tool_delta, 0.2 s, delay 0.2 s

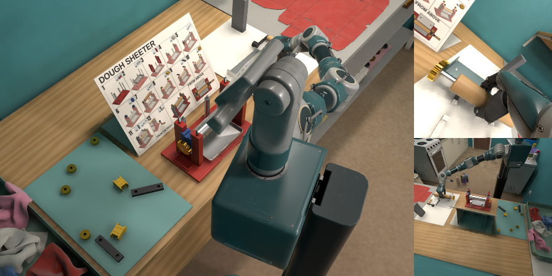R 249 1164 1241, -14 98 11, -75 -17 64, 34, tips 14 19 124, 24 68 125, 5 68 126, -10 42 57, -22 41 51. Base. Camera 1220, 0 80 60, 100 0 0

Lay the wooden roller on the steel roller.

R500508454500500500485t504535489i498484495m500483493r500500500l500500500 B500500500
